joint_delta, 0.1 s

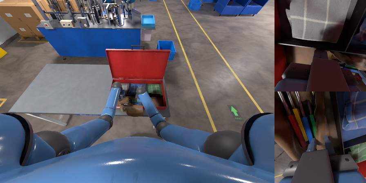R joints -25 14 78 -2 -88 -55, 506 -30 837, 10 0 -100, 98 -17 10, 31. L joints -5 19 68 3 -83 4, 562 159 818, 8 -5 -100, -3 -100 5, 5. Torso joints 759. Base. Head 0 58. Camera 98 0 1671, 53 0 -85, 0 -100 0

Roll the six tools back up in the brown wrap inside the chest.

R500500499500500500500 L499501495500504501499 B500500500
